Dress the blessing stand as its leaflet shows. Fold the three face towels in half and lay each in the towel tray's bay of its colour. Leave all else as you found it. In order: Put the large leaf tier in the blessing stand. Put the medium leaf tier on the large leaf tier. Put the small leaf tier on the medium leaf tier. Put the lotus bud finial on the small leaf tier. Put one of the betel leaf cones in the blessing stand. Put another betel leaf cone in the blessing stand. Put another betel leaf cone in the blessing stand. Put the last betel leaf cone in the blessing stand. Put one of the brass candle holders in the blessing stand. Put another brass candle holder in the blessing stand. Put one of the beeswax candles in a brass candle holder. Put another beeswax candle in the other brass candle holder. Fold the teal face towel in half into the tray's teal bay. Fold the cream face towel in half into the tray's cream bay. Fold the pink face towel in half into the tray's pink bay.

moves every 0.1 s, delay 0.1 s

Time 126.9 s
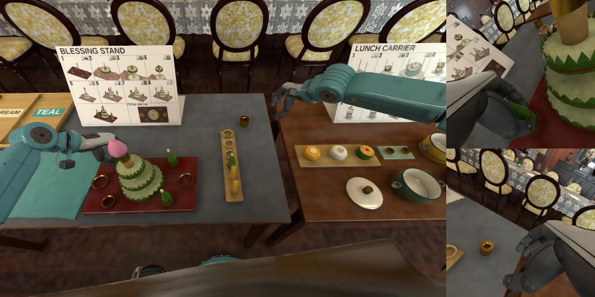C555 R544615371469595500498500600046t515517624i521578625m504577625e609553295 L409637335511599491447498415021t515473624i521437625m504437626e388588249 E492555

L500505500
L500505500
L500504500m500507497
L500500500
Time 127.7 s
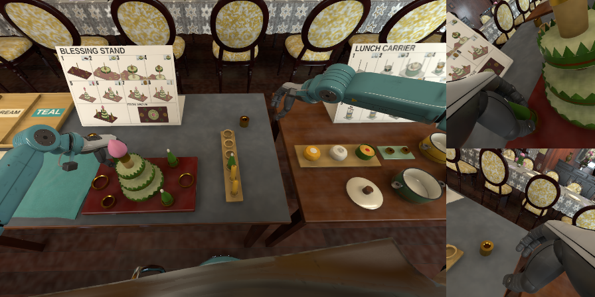C555 R544615371469595500498500600046t515517624i521578625m504577625e609553295 L409639335511599491447498415021t515473624i521438625m504437625e389589249 E492555

hold
Lt500487497
Lt500494499i500503500m500503499
Lt500501500i500499500m500499500
hold
Lt500501500i500498500m500498500
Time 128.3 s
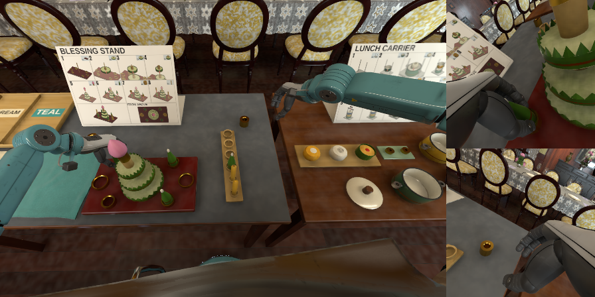C555 R544615371469595500498500600046t515517624i521578625m504577625e609553295 L409638335511599491447498415022t515474625i521437625m504437625e388589249 E492555

Lt500502500i500498500m500498500
Lt500503500i500497500m500497500
Lt500508500i500490500m500490500
Lt500508500i500489500m500489500
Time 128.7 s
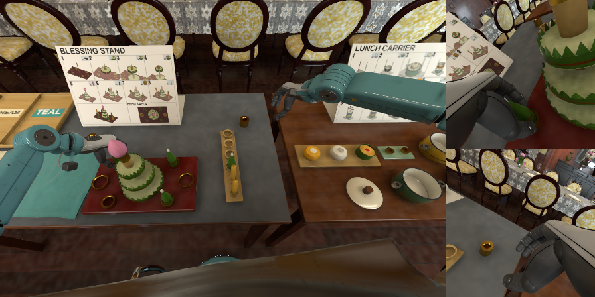C555 R544615371469595500498500600046t515517624i521578625m504577625e609553295 L409639335511599491447498415027t515477625i521435625m504434625e388589249 E492555

Lt500505500i500491500
hold
hold
hold
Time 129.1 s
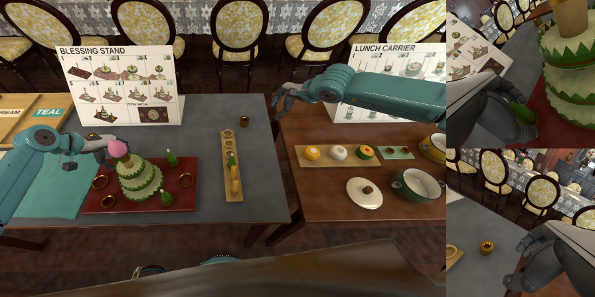C555 R544615371469595500498500600046t515517624i521578625m504577625e609553295 L409639335511599491447498415045t515484625i521423625m504423625e389589249 E492555

hold
L500493500
L499484500
L499474501
L499466501
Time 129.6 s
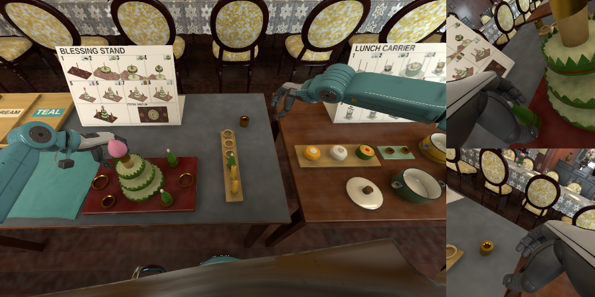C555 R544615371469595500498500600046t515517624i521578625m504577625e609553295 L408634335511599491447498415046t515484625i521423625m504423625e388588249 E492555

L499460501
L499458502
L502459508
L506462515
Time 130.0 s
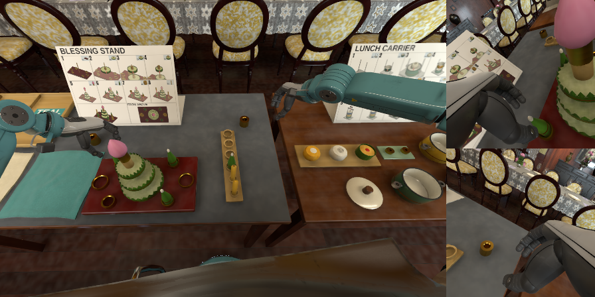C555 R544615371469595500498500600046t515517624i521578625m504577625e609553295 L408617336511599491447498415046t515484625i521423625m504423625e384583251 E492555

L511470524500501499500
L514477531500502498500
L519481533500502498500
L524483530500501498500
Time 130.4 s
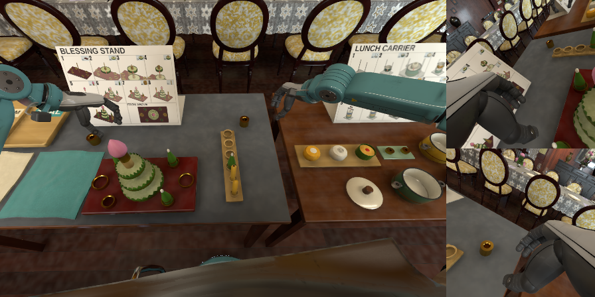C555 R544615371469595500498500600046t515517624i521578625m504577625e609553295 L413605346512599491445499416046t515484625i521423625m504423625e387578262 E492555

L532487523500501499500
L537491516500501499500
L541495509
L543498503
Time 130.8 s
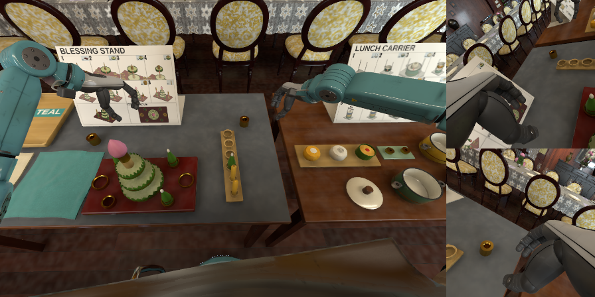C555 R544615371469595500498500600046t515517624i521578625m504577625e609553295 L427600355514598490444499417046t515484625i521423625m504423625e395575274 E492555

L543499499
L543500497
L543500497
L543500497
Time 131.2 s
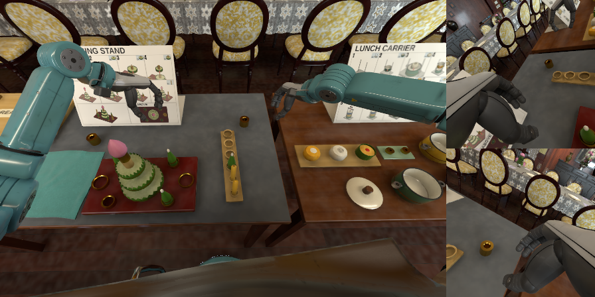C555 R544615371469595500498500600046t515517624i521578625m504577625e609553295 L446600355514599490444500417046t515484625i521423625m504423625e402578277 E492555

L543500496
L543501495
L543503493
L542505491
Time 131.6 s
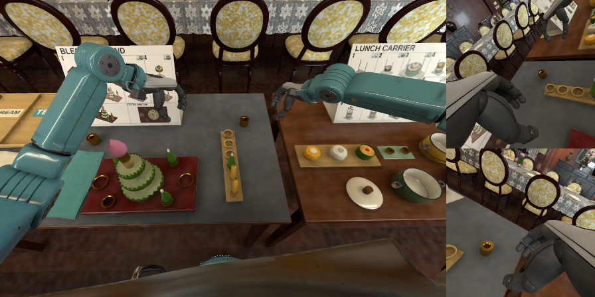C555 R544615371469595500498500600046t515517624i521578625m504577625e609553295 L464600353514599490444500417046t515484625i521423625m504423625e410580280 E492555

L541507489
L540509486
L538511484e510505500
L536514481e507504499
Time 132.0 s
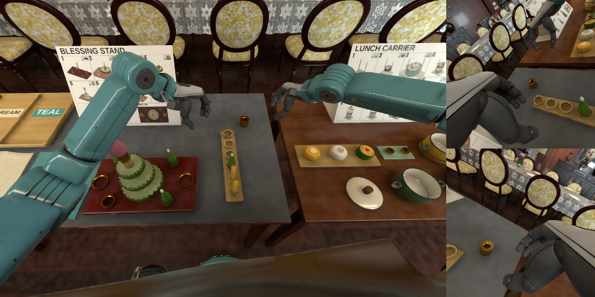C555 R544615371469595500498500600046t515517624i521578625m504577625e609553295 L481603348514599490444500417046t515484625i521423625m504423625e418583281 E492555

L534515480
L534516479
L534517479
L531520480
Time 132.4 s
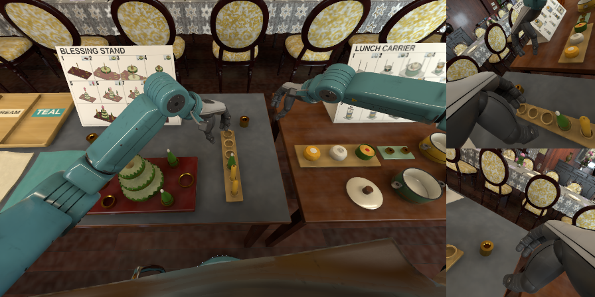C555 R544615371469595500498500600046t515517624i521578625m504577625e609553295 L496610340514599490444500417046t515484625i521423625m504423625e423587280 E492555

L524528485
L515536490
L507541495
L502542498
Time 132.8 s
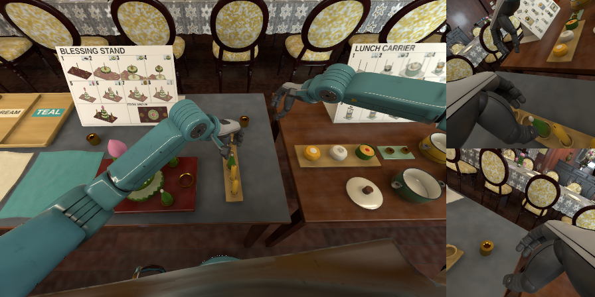C555 R544615371469595500498500600046t515517624i521578625m504577625e609553295 L505623334514599490444500417046t515484625i521423625m504423625e429592276 E492555

L500539500
L499534501
L500525500
L500517499
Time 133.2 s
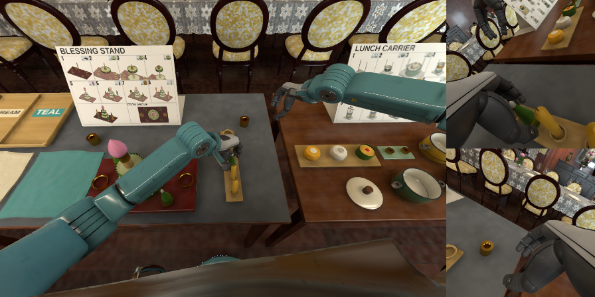C555 R544615371469595500498500600046t515517624i521578625m504577625e609553295 L505639334514599490444500417046t515484625i521423625m504423625e430597271 E492555

L500508500
L500503500
hold
hold
Lt500494500i500505500m500505500
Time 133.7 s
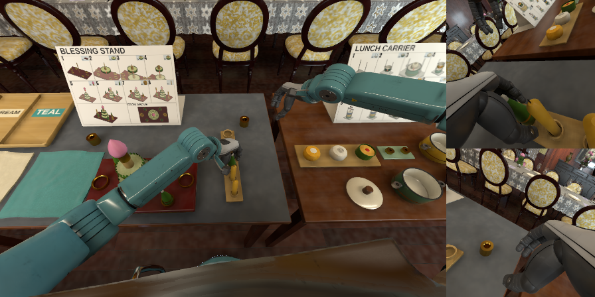C555 R544615371469595500498500600046t515517624i521578625m504577625e609553295 L505642334514599490444500417046t515484625i521423625m504423625e431598270 E492555

hold
Lt500494500m500505500
Lt500495500i500504500m500505500
Lt500495500i500504500m500505500
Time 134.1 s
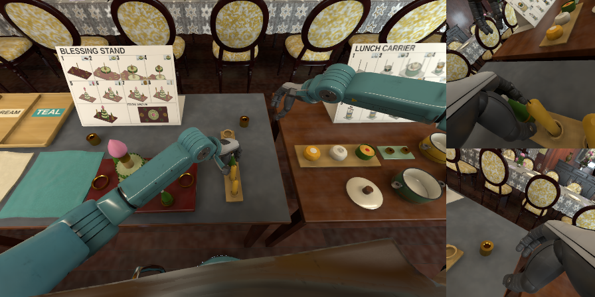C555 R544615371469595500498500600046t515517624i521578625m504577625e609553295 L505642334514599490444500417034t515477625i521428625m504428625e431598270 E492555

Lt500496500i500504500m500505500
Lt500495500i500504500m500505500
Lt500495500i500504500m500506500
Lt500500499i500504500m500501500
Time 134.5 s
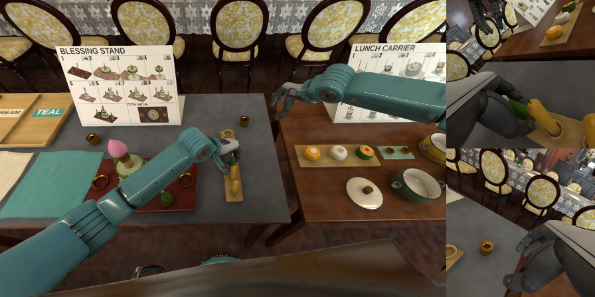C555 R544615371469595500498500600046t515517624i521578625m504577625e609553295 L505642334514599490444500417024t515473625i521433625m504434626e431598270 E492555

Lt500500499i500505500
Lt500496499i500501500m500503499
Lt501489498i499503499m500505498
Lt501486497i499505498m500506498
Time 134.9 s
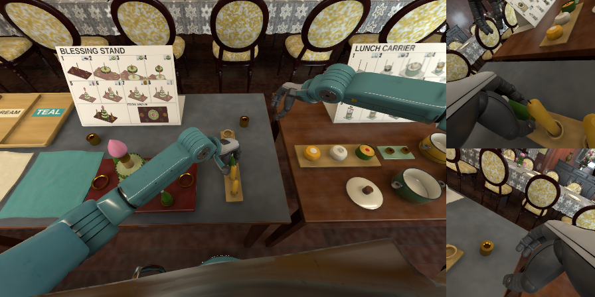C555 R544615371469595500498500600046t515517624i521578625m504577625e609553295 L505642334514599490444500417023t515473624i522436626m504435626e431598270 E492555

hold
Li500506498
L500498500
L500492500
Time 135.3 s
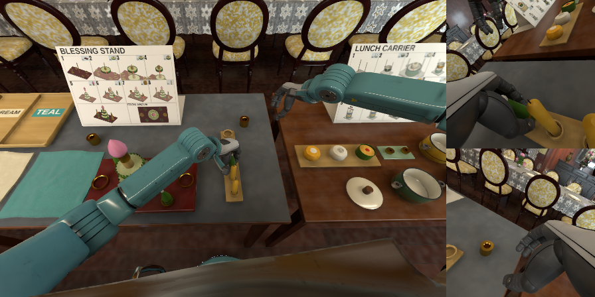C555 R544615371469595500498500600046t515517624i521578625m504577625e609553295 L505642334514599490444500417021t516471624i521436625m504435626e431598270 E492555

L500483501
L500472500
L500462500
L500456500
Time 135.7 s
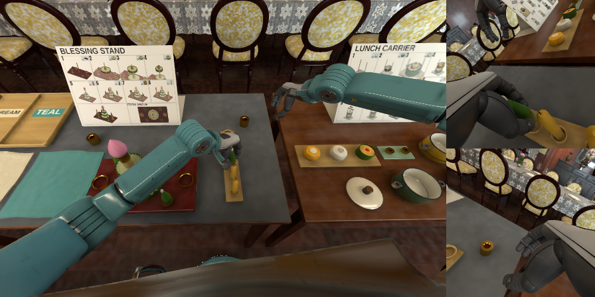C555 R544615371469595500498500600046t515517624i521578625m504577625e609553295 L505633334514599490444500417021t516471624i521436625m504435626e430596271 E492555

L499454501
L495454503t500488497e496483517
L489457507t500486496i499507498m501506498
L477468515t500488497i499506498
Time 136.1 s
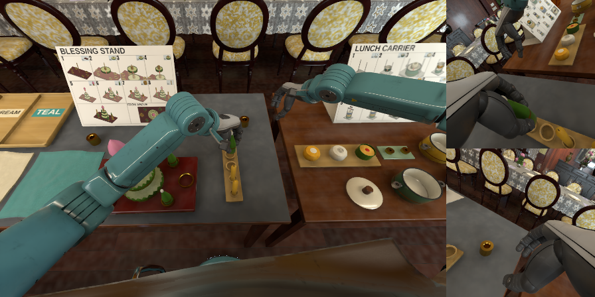C555 R544615371469595500498500600046t515517624i521578625m504577625e608553295 L504613335514599491444500417021t515471624i521436625m504435626e429591277 E492555

L467479521t500489497
L462486524
L461488525
L460489524t500488497m500506498
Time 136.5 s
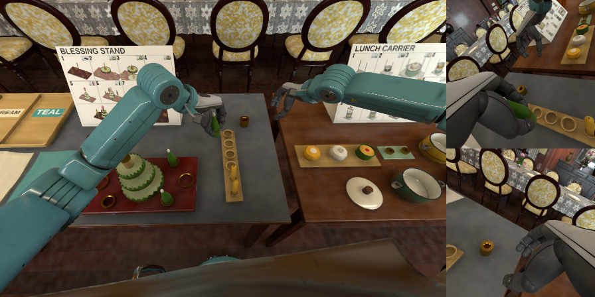C555 R544615371469595500498500600046t515517624i521578625m504577625e609553295 L490605343514598490444500417021t515471624i521436625m504435626e422585281 E492555

L458490521t501486496i500507498
L456492517500498500500t501484496i500508498m500507498
L454494513500497500500
L453496509500495501500t501487496i500507498
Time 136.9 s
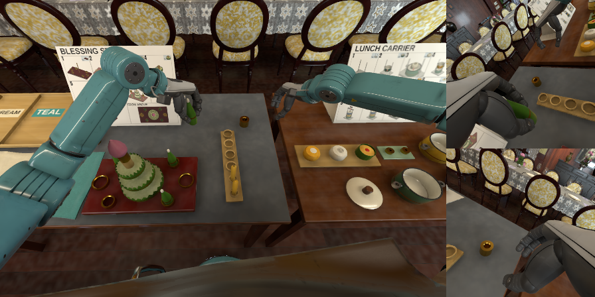C555 R544615371469595500498500600046t515517624i521578625m504577625e609553295 L472601352515598490445500416020t515471624i521436625m504435626e414580282 E492555

L453498506500494501500t500490497i499506498m500506497
L453500503500494500500
L452500502500495500500m500506498
L452500501500495500500i500505499
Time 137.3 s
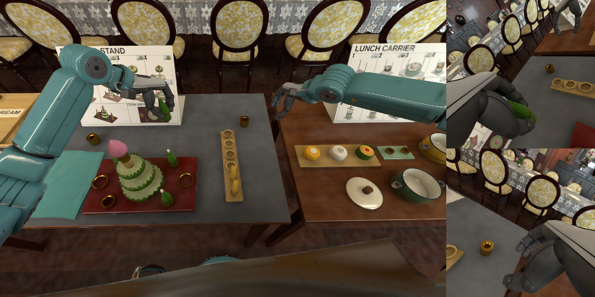C555 R544615371469595500498500600046t515517624i521578625m504577625e609553295 L452600354515598492452500412021t515472624i521436625m503436625e404579278 E492555

L452500501500494500500
L452500501500494500500
L452500501500495500500
L453501498500495500500
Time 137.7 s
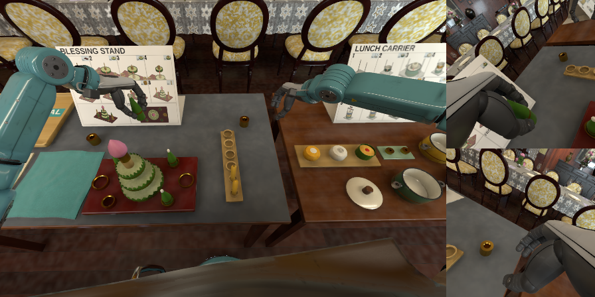C555 R544615371469595500498500600046t515517624i521578625m504577625e609553295 L431600354516598493460500409021t515471624i521436625m503435626e395577272 E492555

L454501494500493501500
L456502487500492501500t500489497
L459503479500491500500
L464504470500491500500
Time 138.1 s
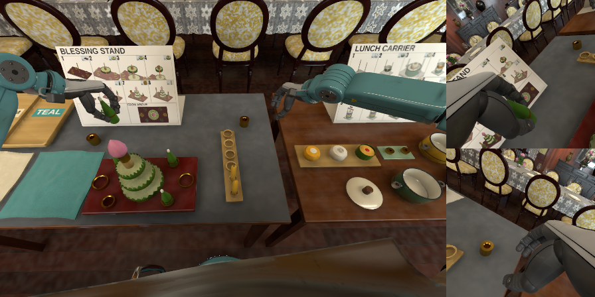C555 R544615371469595500498500600046t515517624i521578625m504577625e609553295 L412600351516599495469500405021t515471624i521436625m503435626e387576265 E492555

L469504464500490500500
L474505460499490500500
L476506458499490500500
L478507458500490500500t500488497i499506498m501506498
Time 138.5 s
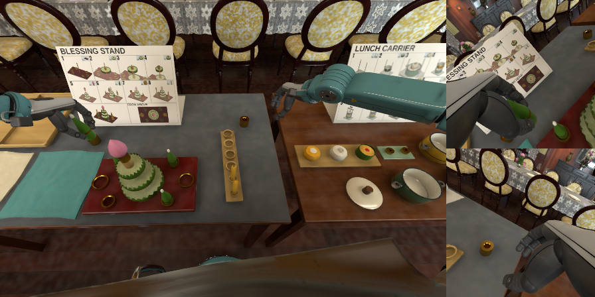C555 R544615371469595500498500600046t515517624i521578625m504577625e609553295 L399602335517599497484500401021t515471624i521436625m503435626e377576248 E492555

L482508457500490500500t500489497
L491513457499490500500
L501518458499490500500
L513523463499491500500
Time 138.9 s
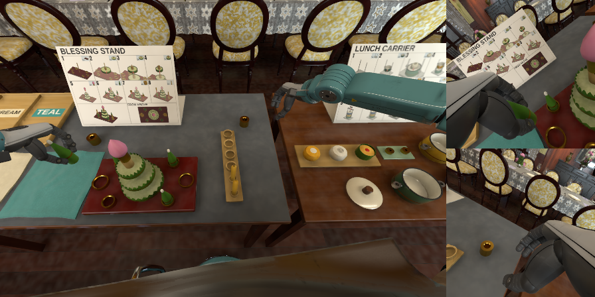C555 R544615371469595500498500600046t515517624i521578625m504577625e609553295 L393607317517599500499500400021t515471624i521436625m504435626e370571225 E492555

L521527467499492500500
L525530471499492499500
L526531475500492500500t500487497
L522532483500495500500t501486496i500507498m501507497
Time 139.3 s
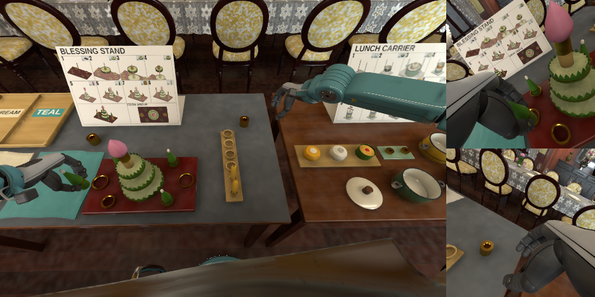C555 R544615371469595500498500600046t515517624i521578625m504577625e609553295 L402618304517598502511500401021t515471624i521436625m504435626e373574210 E492555

L517531491t500489498i500505499m500506498
L511526497
L506518500
L503509500m501506498
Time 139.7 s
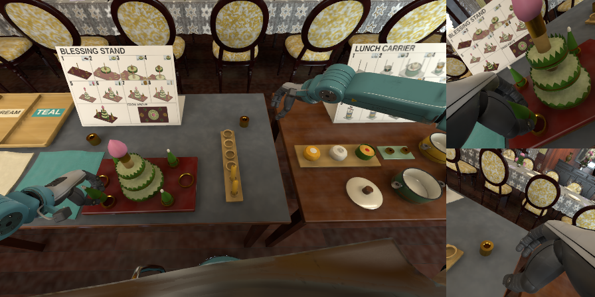C555 R544615371469595500498500600046t515517624i521578625m504577625e609553295 L408630300517599503514500401021t515471625i521436625m503435626e380582206 E492555

L501503500
hold
hold
hold
L500501500499500501500
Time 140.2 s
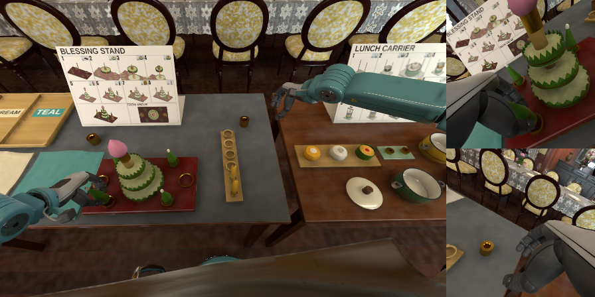C555 R544615371469595500498500600046t515517624i521578625m504577625e609553295 L409631300517598502514500401021t515471625i521436625m504435626e381584206 E492555

L501503500499500502500
L501504501499500503500
L501505501499500503500
L501506500499500502500
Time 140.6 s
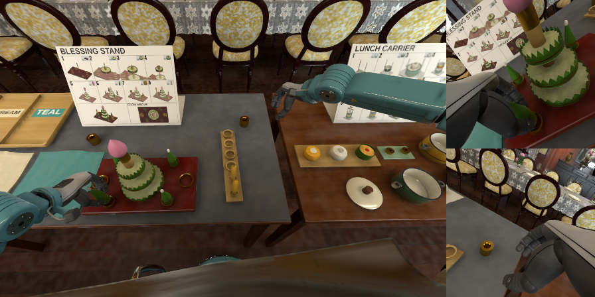C555 R544615371469595500498500600046t515517624i521578625m504577625e608553295 L409633301514599501514499401021t515471625i521436625m504435626e382585207 E492555

L501506500499500501500
L500505500
L500505500
L500506500
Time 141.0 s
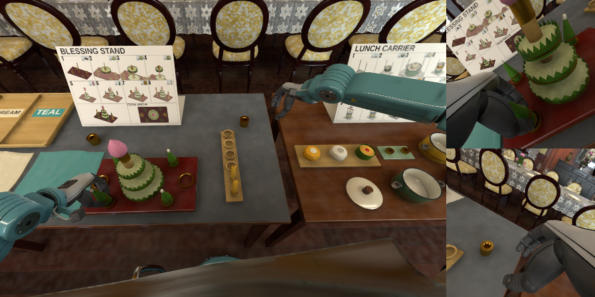C555 R544615371469595500498500600046t515517624i521578625m504577625e609553295 L409635301512599500514498401021t515471625i521436625m504435626e383586207 E492555

L500506500
L500506500
L500506500
L500506500
